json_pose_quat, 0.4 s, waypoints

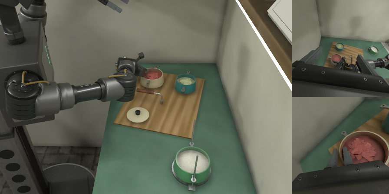R 605 255 66, 64 53 -56, 57 -81 -12, 18. L 510 293 436, 76 -40 -51, -46 -89 1, 110. Base. Camera 280 -1035 947, 19 75 -63, 97 -26 -1
{"right": {"position": [0.605, 0.255, 0.066], "rotation": [0.192, -0.849, -0.241, -0.430], "gripper": 0.018}, "left": {"position": [0.510, 0.293, 0.436], "rotation": [0.121, 0.843, -0.205, 0.482], "gripper": 0.110}, "base": [0.000, 0.000, 0.000]}

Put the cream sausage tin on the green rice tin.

{"right": {"rotation": [0.192, -0.848, -0.241, -0.430], "gripper": 0.000}, "left": {"position": [0.510, 0.292, 0.437]}}
